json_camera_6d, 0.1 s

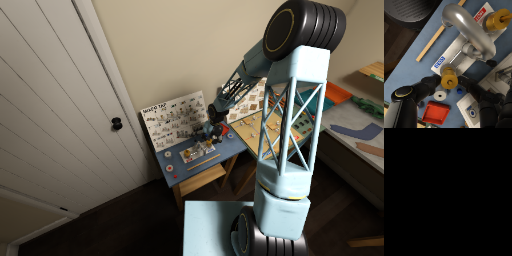R 115 78 995, -6 62 78, -90 -37 21, 32, tips 0 -26 177, 30 125 156, 0 29 181, -30 115 165. Base. Camera 907, 0 -64 -77
{"arm": {"position": [0.115, 0.078, 0.995], "rotation": [-0.421, 0.696, -0.582, -0.905, -0.368, 0.215], "gripper": 0.032, "thumb": [0.000, -0.026, 0.177], "index": [0.030, 0.125, 0.156], "middle": [0.000, 0.029, 0.181], "ring": [-0.030, 0.115, 0.165]}, "base": [0.000, 0.000, 0.000]}

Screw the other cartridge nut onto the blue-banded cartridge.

{"arm": {"position": [0.115, 0.080, 0.998], "rotation": [-0.421, 0.696, -0.581, -0.905, -0.368, 0.215], "gripper": 0.017, "thumb": [0.000, -0.020, 0.175], "index": [0.030, 0.126, 0.157], "middle": [0.000, 0.020, 0.178], "ring": [-0.030, 0.119, 0.162]}, "base": [0.000, 0.000, 0.000]}
